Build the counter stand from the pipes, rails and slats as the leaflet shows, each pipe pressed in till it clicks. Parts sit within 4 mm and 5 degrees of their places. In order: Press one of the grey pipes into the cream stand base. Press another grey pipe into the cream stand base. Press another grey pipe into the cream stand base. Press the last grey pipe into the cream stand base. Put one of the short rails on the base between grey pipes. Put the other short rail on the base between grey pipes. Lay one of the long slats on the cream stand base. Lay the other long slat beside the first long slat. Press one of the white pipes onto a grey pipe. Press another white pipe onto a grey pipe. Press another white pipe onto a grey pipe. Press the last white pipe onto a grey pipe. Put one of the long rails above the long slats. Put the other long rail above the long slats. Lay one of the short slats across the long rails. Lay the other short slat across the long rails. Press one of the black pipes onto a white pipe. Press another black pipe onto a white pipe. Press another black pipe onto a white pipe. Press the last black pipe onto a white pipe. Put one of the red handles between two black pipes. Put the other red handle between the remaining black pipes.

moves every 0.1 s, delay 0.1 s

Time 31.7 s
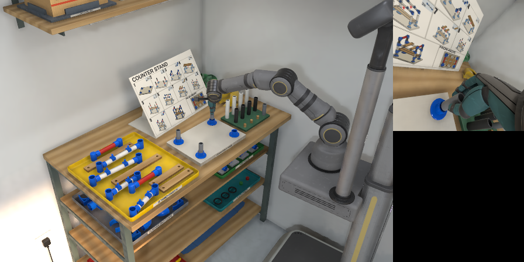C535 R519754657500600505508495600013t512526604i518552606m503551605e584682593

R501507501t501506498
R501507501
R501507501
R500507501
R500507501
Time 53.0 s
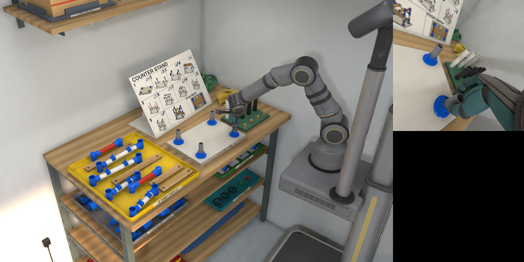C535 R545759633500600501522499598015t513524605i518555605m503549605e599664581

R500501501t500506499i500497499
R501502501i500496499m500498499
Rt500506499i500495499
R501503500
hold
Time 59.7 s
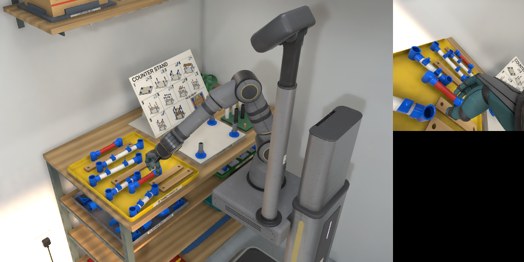C535 R460753543500600501430500572029t512519605i518560605m503560606e541659541

R480508442499475500500
R483511452499479500500
R487513463499483500500
R492511478
hold
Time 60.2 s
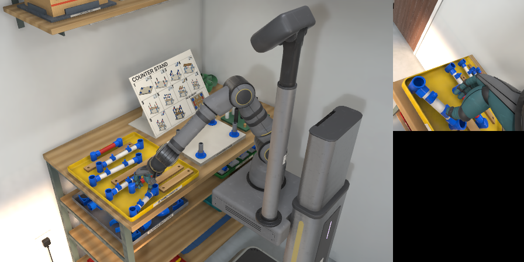C535 R454756526501600501414500552029t512519605i518560605m503560606e536662539

hold
hold
hold
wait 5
R501506501500499500500
R502513501
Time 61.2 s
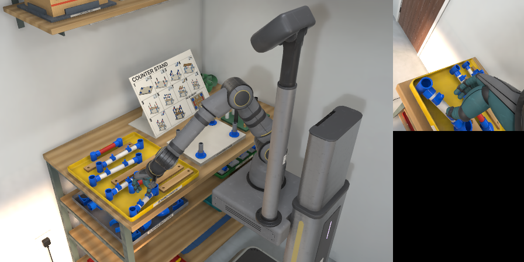C535 R454758524500600500413500549029t512519605i518560605m503560606e535663538

R502521501
R501525501
R501524501500499501500
R501521500
R501514501
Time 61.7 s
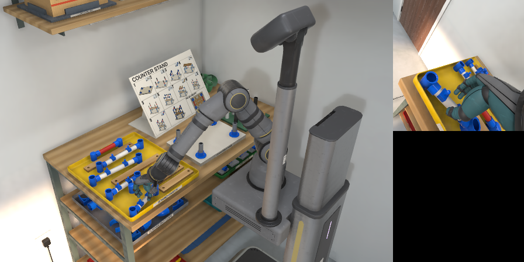C535 R454766524500600501412500548029t512519605i518560605m503560606e531666536

hold
R500503501499500500500
hold
hold
hold
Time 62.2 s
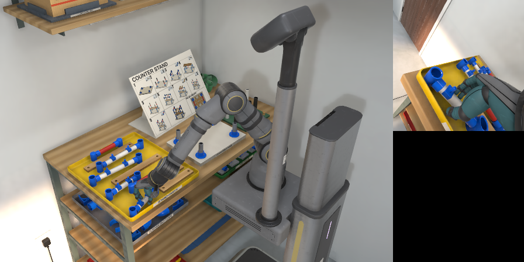C535 R454769524500600500412500548029t512519605i518560605m503560606e530667536

Rt501507500i500495500m500494500
R500501501
Rt500507500i500495500m500494500
Rt500506500i500495500m500494500
Rt500501500i500495500m500499500
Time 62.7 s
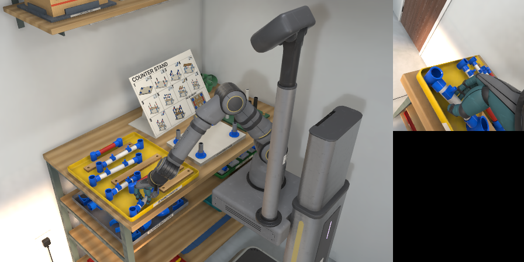C535 R454769524500600500412500548018t513525605i518555605m503554606e530667536

Rt500504499i500498500m500498499
Rt501511497i500495498m500496498
Rt502517494i500492497m501494497
Rt502518494i500491497
R501499501t501518494i499490497m501493498
R501497501t501517494
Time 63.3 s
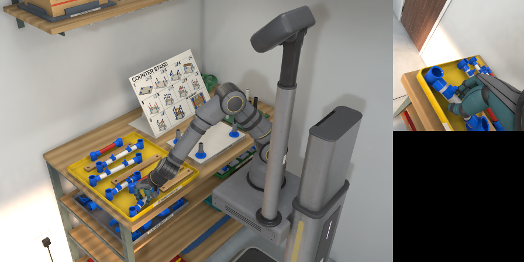C535 R454769524500600500412500548015t513527604i518554605m504554605e529667536

R501491501
R501483502m500493497
R501473502
R501467501
R501472501
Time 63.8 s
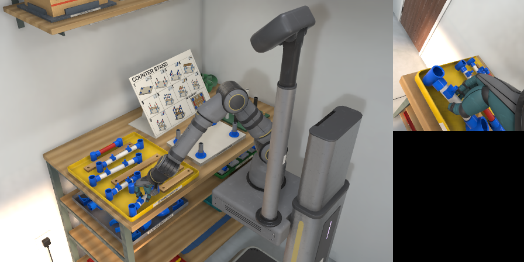C535 R454765524500600500412500548014t513527604i517554605m504553606e532665537

R500482501
hold
hold
hold
hold
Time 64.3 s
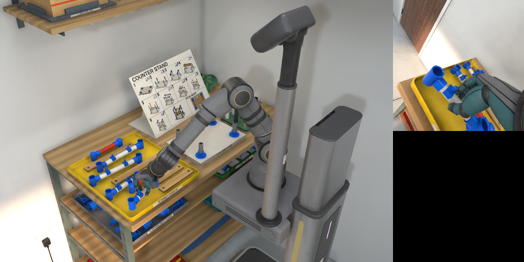C535 R454758524500600500412500548014t513527604i517554605m504553606e535663538

R507495510500504500500
R514491521500508500500
R524487536501514500500
R531485547501519500500
R536483556501523500500
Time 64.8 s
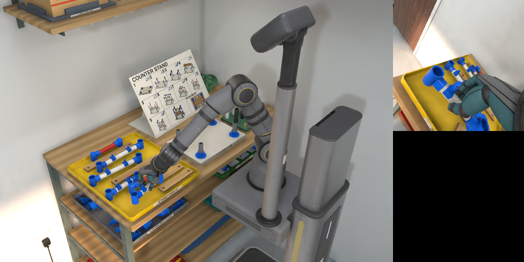C535 R458756530500600500417500555014t513527604i517554605m504553606e538661539

R540482561501526500500
R541481564501527499500
R541481564501528499500
R541479564501528499500
R540477564501528499500
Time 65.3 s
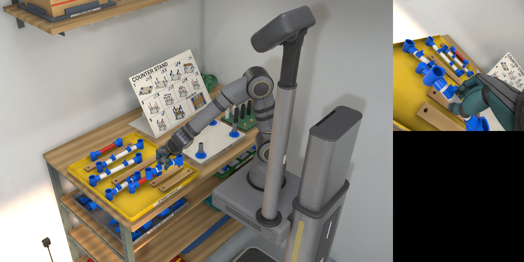C535 R474748555500600501443499582014t513527604i517554605m504553606e554655543

R540479564501528500500
R540482563501528500500
R542487563501528499500
R543490563501527499500i500489496
R544493563501527499500
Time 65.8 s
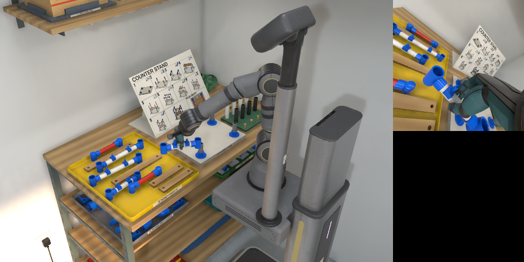C535 R488742577501600502472498596014t513527604i517554605m504553606e562654544

R545494562501527499500
R544496563501528500500
R543497564501528500500
R543499565501527500500
R543501566501527499500
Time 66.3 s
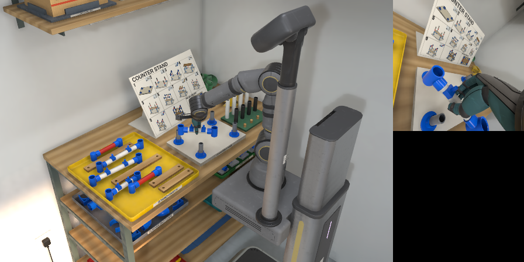C535 R506741603502600502511498599014t513527604i517553605m504553605e564654546

R544502567501527499500
R545503568501527499500
R545504568501527500500t500516495
R543505567502527500500
R540506565502526500500
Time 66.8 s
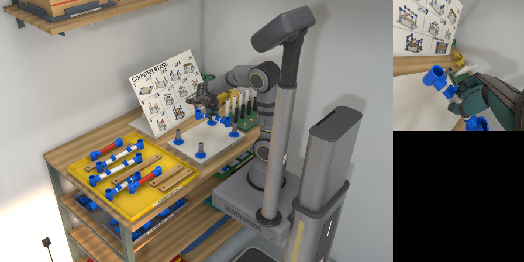C535 R522742628503600502546497589014t513526605i517553605m504553605e556655553

R535508560502525499500
R528512547501520500500
R521514533501515500500
R512512519
hold
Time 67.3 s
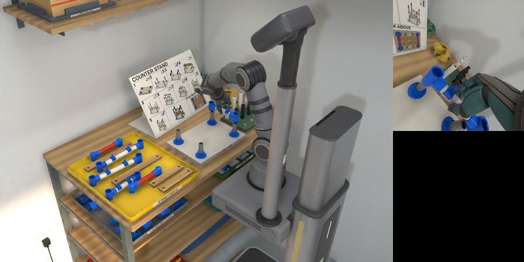C535 R532746645504600502567496574014t512526605i517553605m504553605e547661564

hold
hold
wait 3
Rt502517494
R500500500
R500500499
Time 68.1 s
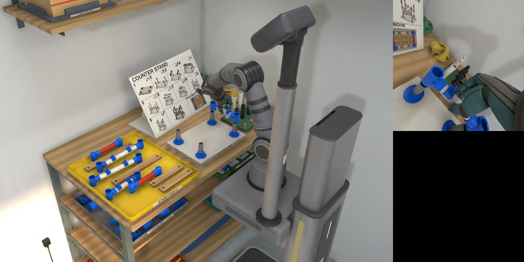C535 R533747646504600502567496574014t512526605i517553605m504553605e547661565

hold
hold
R500500500
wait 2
R499501500498501500500
R497502500497502500500
R497505500497502500500
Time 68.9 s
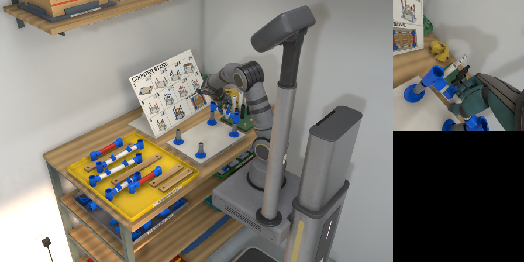C535 R533747646504600502568496573014t513526605i517553605m504553605e546661565

R497507500
R498508500
R499507500
R499506501
R500505501
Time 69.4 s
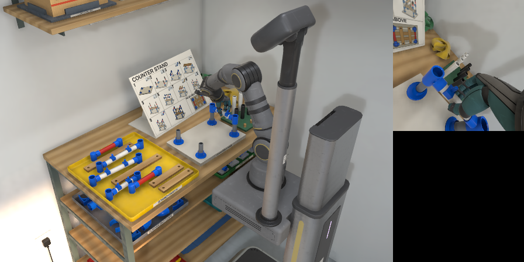C535 R532750646504600499569498573014t513526605i517553605m504553605e545662566

hold
hold
hold
hold
R500501500
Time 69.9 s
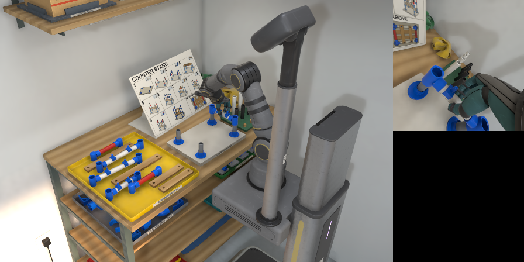C535 R532751646504600499569498573014t513526605i517553605m504553605e544663567

R499503500
R500505500
R500506500
R501507500
R501507501
hold
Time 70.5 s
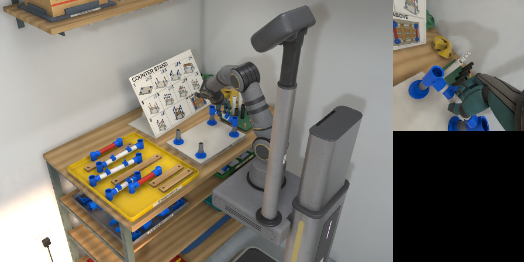C535 R532753646504600499569498573014t513526605i517553605m504553605e543663567

R500503501
hold
R500501500
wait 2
Rt501508498i500495499m500497499
R500500500t500499500i500499500m500499500
R500499500i500501500m500501500
Rt500499500i500502500m500502500
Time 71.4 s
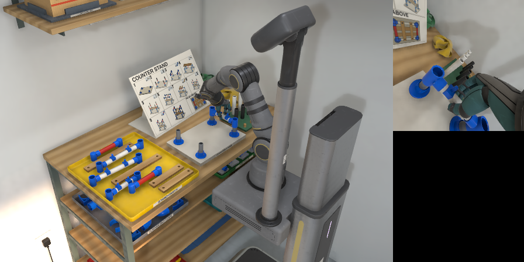C535 R532754646504600499569498573016t513525605i517554605m504554606e543664567

Rt500499500i500502500m500503500
R500497501t500498500i500503500m500503500
R501488501499499500500t500493500i500506500m500505500
R500476501499497500500t500494500i500505500
R497460499498492500500t500496500i500502500
R491448494497486500500
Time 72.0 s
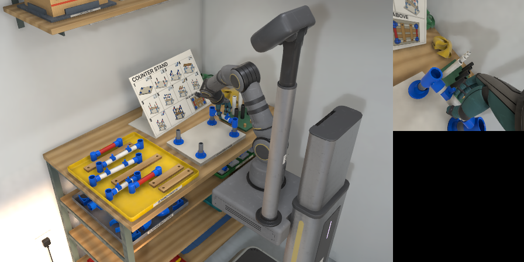C535 R532750646504600499568498574029t513519605i518560605m504560606e546662566

R479448482496482500500
R466457469496479500500
R455474458496478500500
R450489452495478500500
R447501449495478500500i500501500
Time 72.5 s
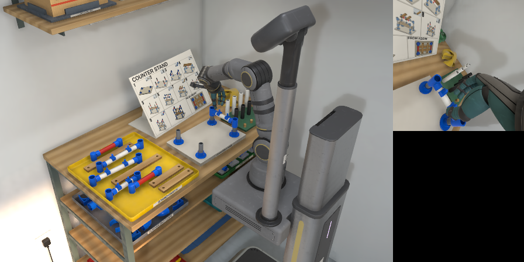C535 R521734637504600496548502588029t513518605i518560605m504560606e554657556

R445508447495478500500
R444512447495478501500
R444514446495478501500
R444514445495478501500
R446513445495478501500
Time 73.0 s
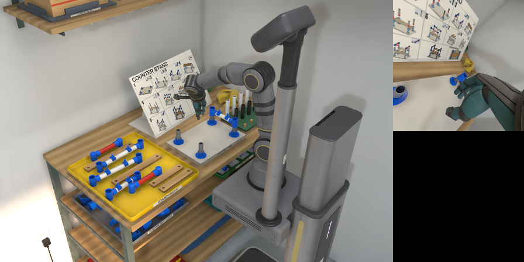C535 R501737616506599491521507598030t512518605i518560605m504560606e553656553

R447512445495478501500
R448511447495478501500
R448514447495478500500
R448516446495478500500
R447517447495478501500
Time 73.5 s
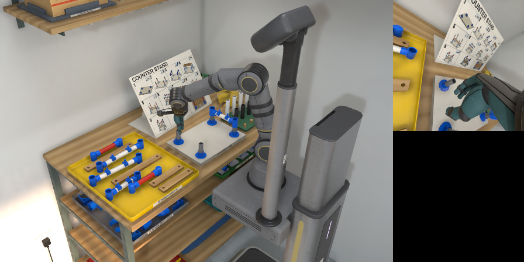C535 R483741597509599488495513599030t512518605i518561605m504560606e548657551

R445517448495478501500
R446515449495478501500
R447513448495477501500
R449512447495478501500
R450511446495478501500
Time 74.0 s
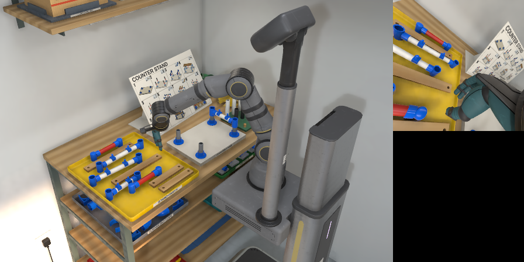C535 R463747577513598485467519592030t512518605i518561605m504560606e537662551

R448512445495478501500
R447513445495478501500
R446513447495478501500
R449514451495480501500
R458516460496483501500
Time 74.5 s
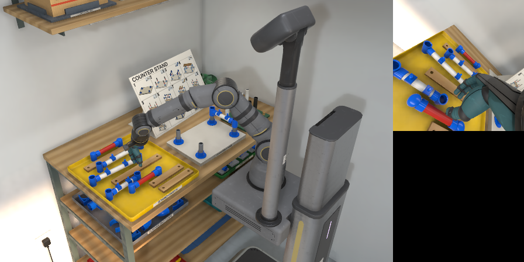C535 R443752556518597483442524578030t512518605i518561605m504560606e525671549

R469518471497487501500
R482514483
R491509492
hold
hold
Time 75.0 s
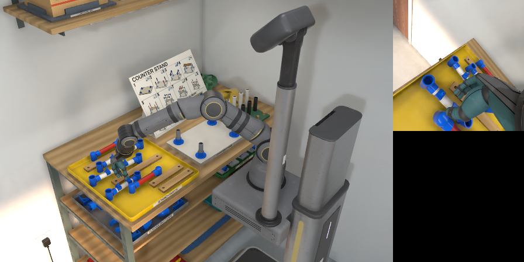C535 R431758544520596483429526566030t512518605i518561605m504560606e516680547

hold
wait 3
R501498501
hold
hold
hold
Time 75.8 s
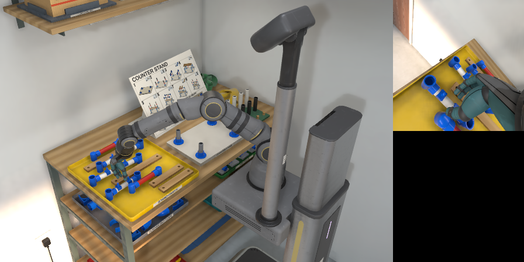C535 R431758544520597483429526566030t512518605i518561605m504560606e516680547

hold
R500504503495500496500t500503499i500499500m500498499
R500509505491500492500t501508498i500496499m500497499
R499518505490500491500t500503500i500499500m500499500
R499525503493500493500t500506499i500497500m500498500
R499528500t500497501i500500501m500500501
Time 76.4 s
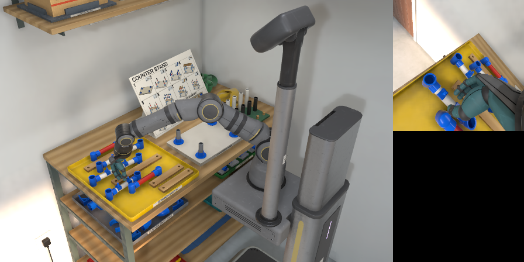C535 R431762545527593475432537563023t513523604i518558605m504558605e512686550

R500525500
R500518500i500501500m500501500
hold
hold
hold
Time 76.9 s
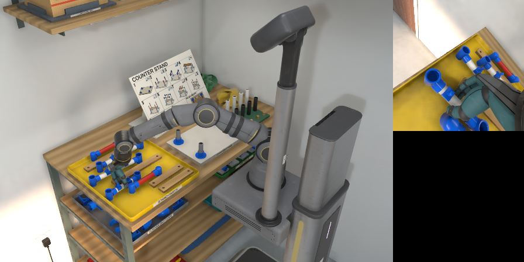C535 R431769545528592474432539563025t513521605i518558605m504558605e511689550

hold
R501499501t500503500i500498500m500497500
R501499502t500506500i500495500m500495500
hold
Rt500505500i500495500m500495500
R501499501t499500500i500495500m499500500
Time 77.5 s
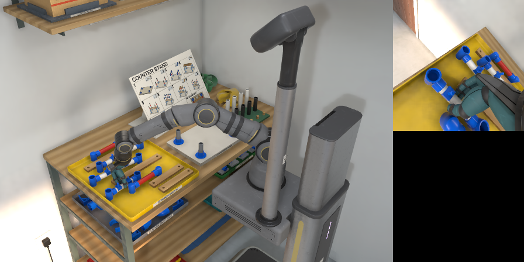C535 R431769545528592474432538563018t513524605i518555605m504555605e511689550

Rt500504498i500498499m500499499
Rt501511496i500495498m500497498
Rt502518494i500492497m500495498
Ri500491497
Rt501515496i499490497m500494498
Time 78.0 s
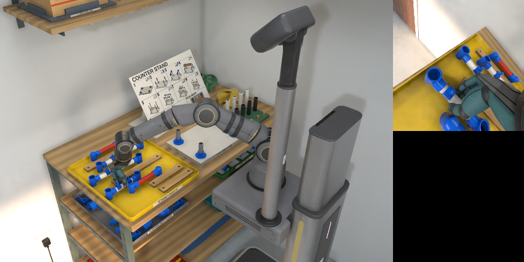C535 R431769545528592474432538563015t513527604i518554605m503554605e511689550

R501498501t501514496
R501491501
R501482501
R501473501
R500467501
